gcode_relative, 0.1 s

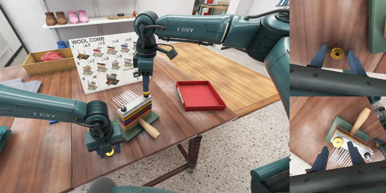R 508 -145 192, 0 0 -100, -94 35 0, 46. L 370 36 14, 0 0 -100, 4 -100 0, 51. Base. Camera 110 -24 488, 73 -21 -65, -28 -96 0

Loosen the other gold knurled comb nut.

T1 G91 G1 X-0.1 Y1.0 Z-9.4
